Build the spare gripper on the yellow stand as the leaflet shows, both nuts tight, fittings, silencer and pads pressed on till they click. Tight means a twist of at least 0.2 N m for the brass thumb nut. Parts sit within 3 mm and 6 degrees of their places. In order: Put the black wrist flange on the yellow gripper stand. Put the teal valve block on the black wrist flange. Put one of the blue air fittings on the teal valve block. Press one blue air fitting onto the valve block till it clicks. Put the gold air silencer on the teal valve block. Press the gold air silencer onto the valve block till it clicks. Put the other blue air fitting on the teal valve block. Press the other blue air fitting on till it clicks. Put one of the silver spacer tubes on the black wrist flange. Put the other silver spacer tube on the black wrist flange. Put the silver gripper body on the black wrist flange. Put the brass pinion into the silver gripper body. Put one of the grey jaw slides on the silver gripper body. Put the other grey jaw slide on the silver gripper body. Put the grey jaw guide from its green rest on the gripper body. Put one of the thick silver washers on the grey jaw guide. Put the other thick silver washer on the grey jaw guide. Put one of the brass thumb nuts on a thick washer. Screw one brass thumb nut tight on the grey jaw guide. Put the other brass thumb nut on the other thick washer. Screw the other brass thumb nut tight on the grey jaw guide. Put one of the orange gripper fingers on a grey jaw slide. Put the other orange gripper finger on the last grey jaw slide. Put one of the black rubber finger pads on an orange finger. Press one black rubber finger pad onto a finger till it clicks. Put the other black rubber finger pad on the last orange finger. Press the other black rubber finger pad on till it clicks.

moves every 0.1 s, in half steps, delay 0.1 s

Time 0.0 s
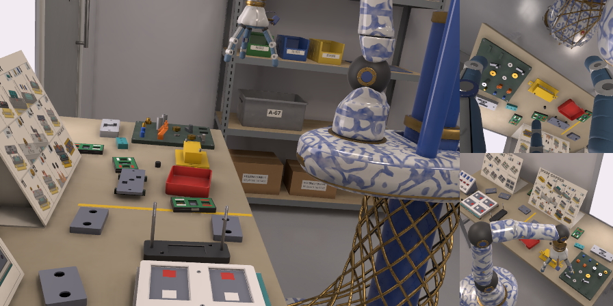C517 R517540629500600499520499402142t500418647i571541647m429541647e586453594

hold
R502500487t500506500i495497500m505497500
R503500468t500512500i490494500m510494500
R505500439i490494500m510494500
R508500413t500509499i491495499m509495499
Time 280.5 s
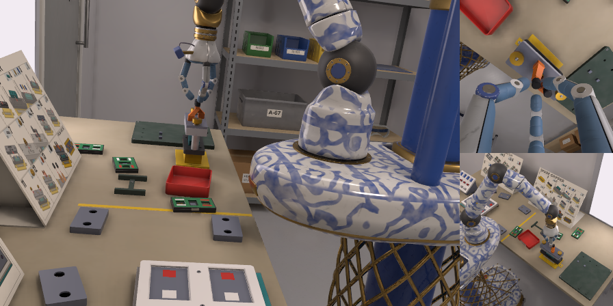C517 R485563584500600499467500594023t500480646i517510646m483510646e519456525

hold
Rt500501500i498499500m502499500
Rt500504500i496498500m504498500
hold
Ri496498500m504498500
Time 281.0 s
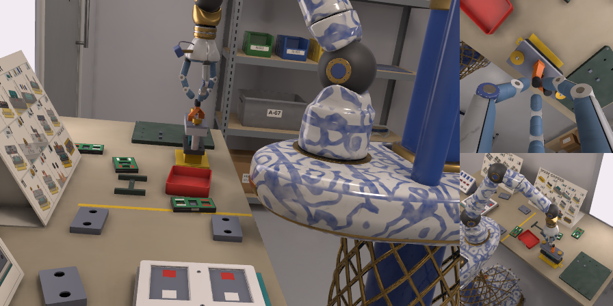C517 R485563585500600499467501594017t500483646i514508646m486508646e519456526

Rt500504500i496498500m504498500
Ri496498500m504498500
Rt500504500i496497500m504498500
Rt500504501i496497500m504498500
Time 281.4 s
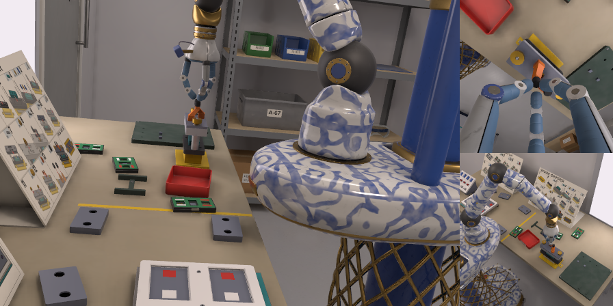C517 R485563585500600499467501594008t500487646i510506646m490506646e519456526

Ri496497500m504498500
Rt500504500i496497500m504498500
Rt500505500i496498500m504497500
Rt500505500i496498500m504498500
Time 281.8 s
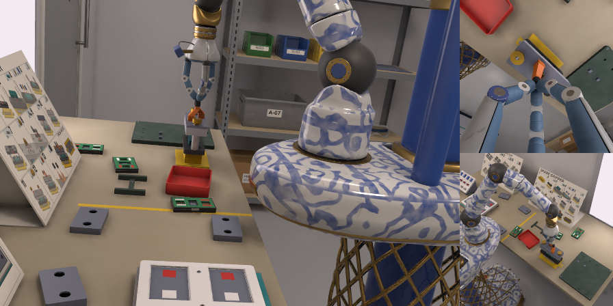C517 R485563585500600499467501594001t500491647i507504647m493504647e519456526

Rt500505497i493496496m506496496
R500504500t500505497i493496496m507496496
R500508500t500505497i492496496
R497510500
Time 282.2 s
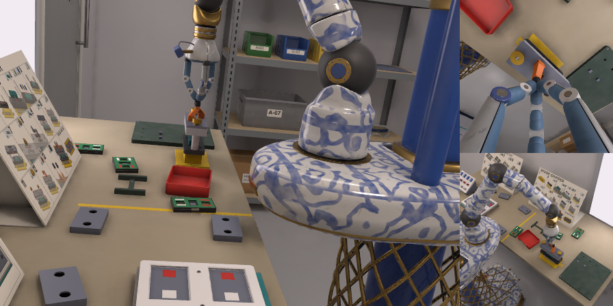C517 R485564585500600499467501594000t500492647i506503647m493503647e519456526

R496514498
R496516498t500506498
R495518497i494497497
Rt500505498
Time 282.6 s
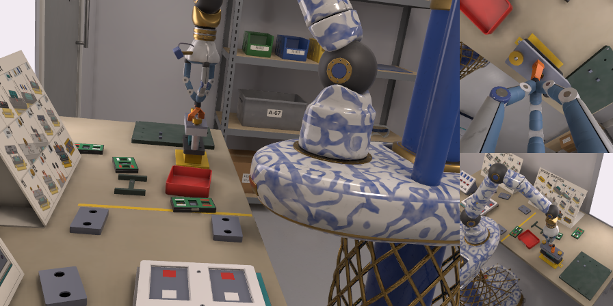C517 R485564585500600500467500594000t500492647i505502647m492503647e519457526

Rt500508496i491496495m511495495
hold
hold
R497508497
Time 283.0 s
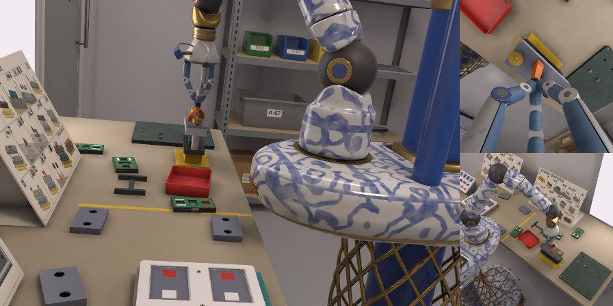C517 R485564585500600500467500594000t500492647i504502646m492503648e518457526

R500502497
R501500499
R501498499
Rt500503497i496498497m505498496
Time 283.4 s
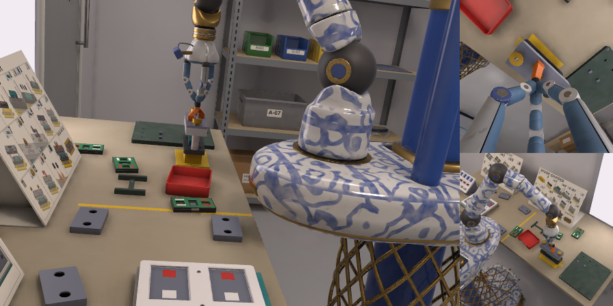C517 R485564584500600499467501594000t500492647i505503647m493503648e519456526

Rt500495499i505503499m496503498
Rt500489499i511506499m491506499
Rt500489500i511506500m491506500
hold
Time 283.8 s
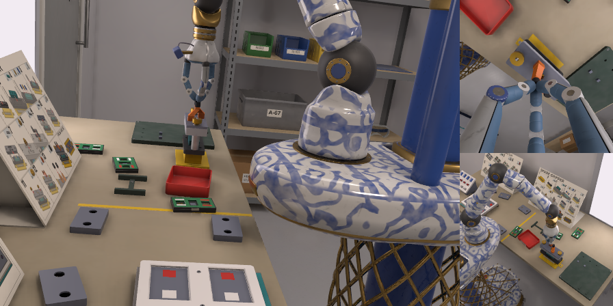C517 R485564584500600499467501594015t500483646i513507646m487507646e519456526

hold
Rm498501500
hold
R501506501
R501514501
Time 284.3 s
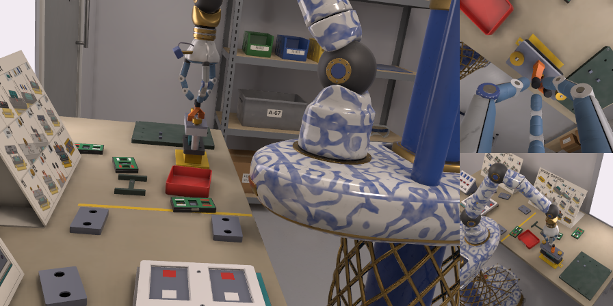C517 R485564585500600499467501594023t500480646i517509647m483510647e519456526

R501516501
R501514501
hold
R500502500
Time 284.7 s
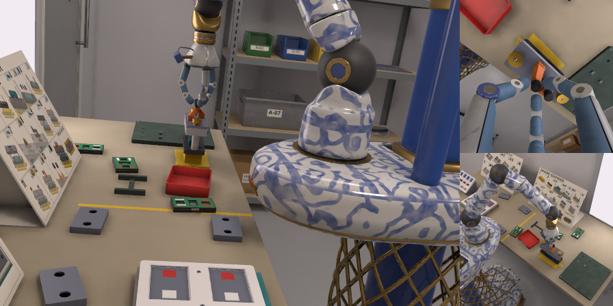C517 R486567585500600499467501594023t500480646i517509647m483510647e518457527

Rt500503500i497499500m502499500
Rt500505500i496498500m504498500
Ri496498500
Rt500505500i496497500m504498500
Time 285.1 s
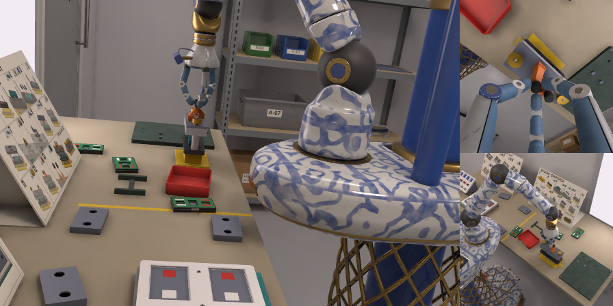C517 R486567585500600499467501594016t500484646i514508647m486508647e518457527

Rt500505500i495497500m504497500
Rt500505500m504497500
Rt500501499i498499499m501499499
Rt500504497i494496496m506497496
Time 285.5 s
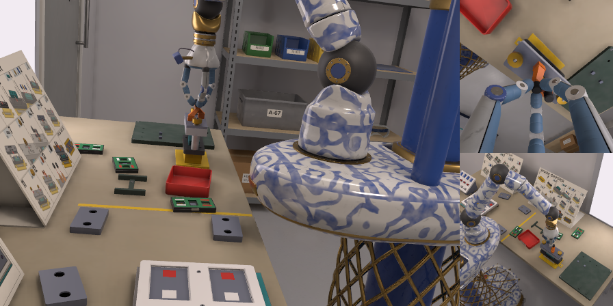C517 R486567585500600499467501594012t500486647i512507648m488507647e518457527

Rt500505497i493496496
Ri494496496
R497500500i494496497
R494500500t500504498
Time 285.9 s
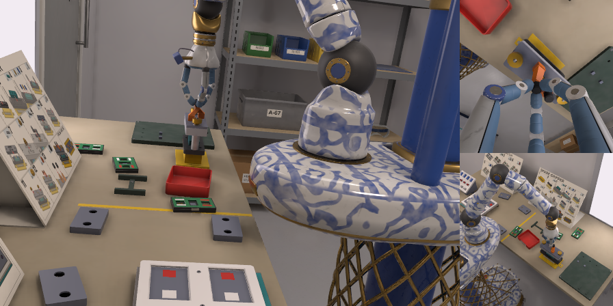C517 R485567585500600499467501594011t500487646i512507647m489507646e518458527

R494502500t500503499i496497498m504498499
Rt500501499i498499499m501499499
Rt500499500i501500500m499500500
Rt500499500i501501500m499501500
Rt500498500i502501500m498501500
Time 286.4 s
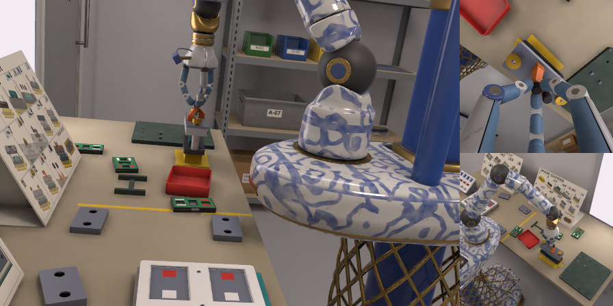C517 R485568585500600499467501594014t500485647i513508647m487507646e517458527

Rt500497500i502501500m498501500
Rt500496500i504502500m497502500
hold
Rt500498500
hold
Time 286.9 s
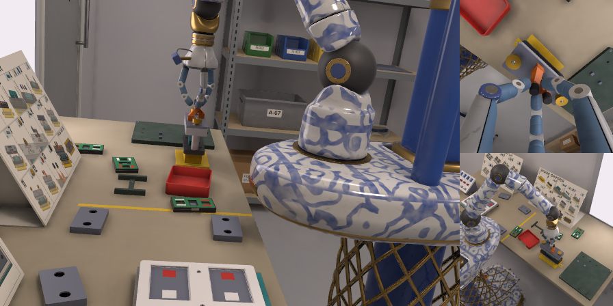C517 R485568585500600499467501594022t500481647i516510647m484509646e517458527

hold
Rm499500500
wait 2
R500486500
R500472500t500497500i502501500m498502500
R501454499t500492500i507504500m493504500
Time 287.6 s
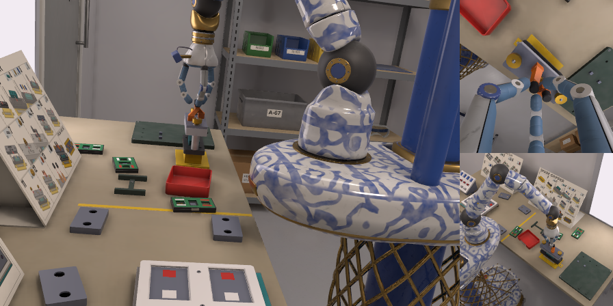C517 R485565585500600499467501594023t500480647i517510647m483510646e518457526

R501442499t500486500i511506500m489507500
R500450500t500489500m490506500
R500468500
R499484499
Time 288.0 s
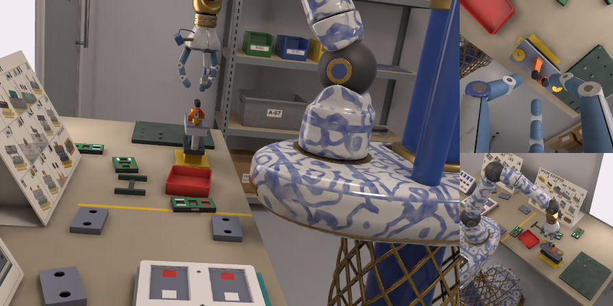C517 R485554585500600499466501594049t500467647i527516647m472516646e522454523

hold
hold
hold
R509490492t500496500i504502500m497502500
R518476481t500497500i503502500m498501500
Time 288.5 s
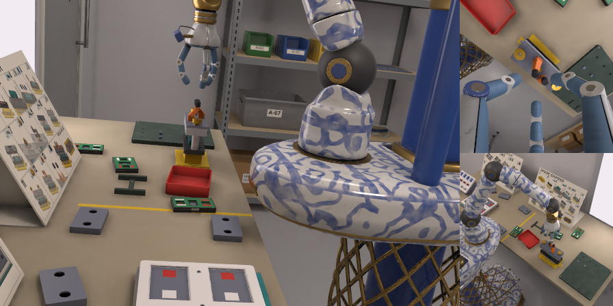C517 R485554584500600499467501594050t500467647i528516647m471517647e523453522

R529462466t500493500i506504500m494503500
R536450457t500498500i502501500m498501500
R541446453t500494500i506503500m494503500
R541448456t500498500i502501500m498501500
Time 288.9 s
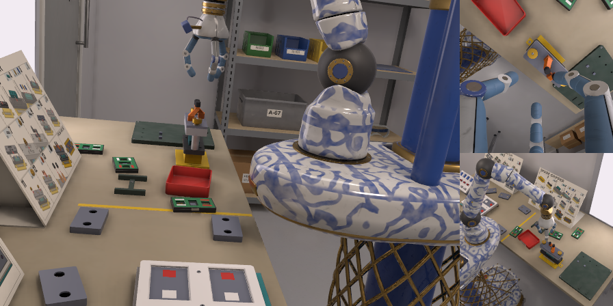C517 R492544577500600500467500594060t500462647i533519647m467519647e535446514

R532458464t500493500i507504500m494504500
R521472476t500493500i507504500m493504500
R511486488
hold
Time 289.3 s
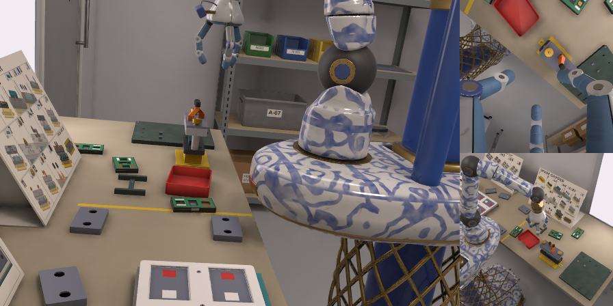C517 R498537570500600500466500594075t500454647i539523647m461523647e544443510

hold
Rt500499500
hold
hold
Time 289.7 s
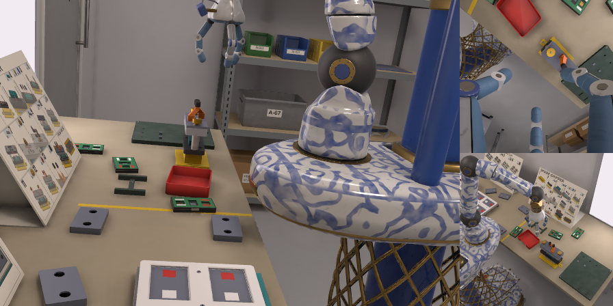C517 R498536569500600499466501594080t500452647i541524647m459524647e544443510

hold
hold
hold
hold
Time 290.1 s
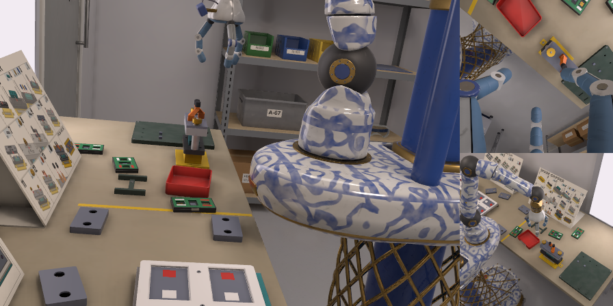C517 R498536569500600499466501594080t500452647i541524647m459524647e544443510

hold
hold
hold
hold
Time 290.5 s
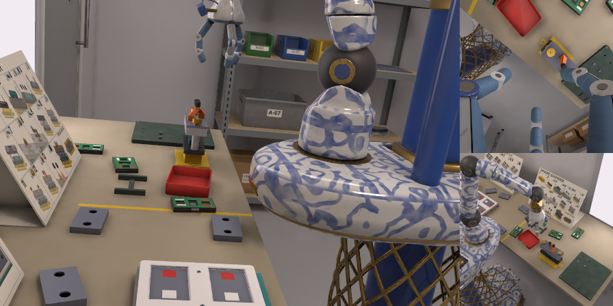C517 R498536569500600499466501594080t500452647i541524647m459524647e544443510

done
